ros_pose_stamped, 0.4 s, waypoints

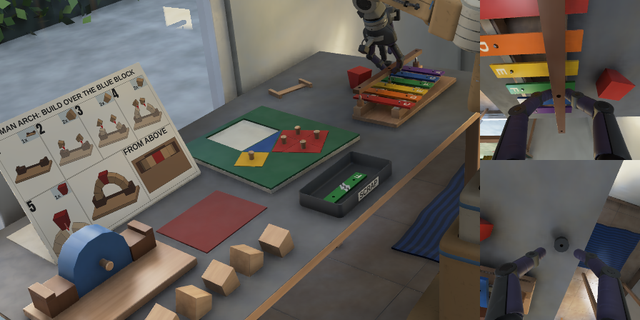R 511 -293 49, 0 1 -100, 17 -99 -1, 45, tips 0 -31 146, 0 30 147. L 405 -86 85, -5 -33 -94, 100 -9 -2, 13, tips 0 13 144, 0 -16 145. Base. Camera -365 1478 749, 58 -67 -46, -79 -59 -13
right_pose: {position: {x: 0.5111, y: -0.2931, z: 0.0486}, orientation: {x: -0.996, y: -0.084, z: -0.002, w: 0.004}}
right_gripper: {position: 0.0450}
right_thumb: {thumb_x: 0.0000, thumb_y: -0.0312, thumb_z: 0.1459}
right_index: {index_x: 0.0000, index_y: 0.0304, index_z: 0.1465}
left_pose: {position: {x: 0.4051, y: -0.0859, z: 0.0845}, orientation: {x: 0.725, y: 0.668, z: -0.129, w: 0.106}}
left_gripper: {position: 0.0125}
left_thumb: {thumb_x: 0.0000, thumb_y: 0.0132, thumb_z: 0.1438}
left_index: {index_x: 0.0000, index_y: -0.0159, index_z: 0.1447}
base: {forward: 0.0000, left: 0.0000, turn_left: 0.000}

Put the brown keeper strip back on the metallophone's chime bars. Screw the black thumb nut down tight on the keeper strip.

right_pose: {position: {x: 0.5111, y: -0.2929, z: 0.0486}, orientation: {x: -0.997, y: -0.079, z: -0.002, w: 0.003}}
right_gripper: {position: 0.0442}
right_thumb: {thumb_x: 0.0000, thumb_y: -0.0308, thumb_z: 0.1461}
right_index: {index_x: 0.0000, index_y: 0.0307, index_z: 0.1465}
left_pose: {position: {x: 0.4050, y: -0.0876, z: 0.0822}, orientation: {x: 0.725, y: 0.668, z: -0.129, w: 0.107}}
left_gripper: {position: 0.0000}
left_thumb: {thumb_x: 0.0000, thumb_y: -0.0180, thumb_z: 0.1247}
left_index: {index_x: 0.0000, index_y: 0.0329, index_z: 0.1058}
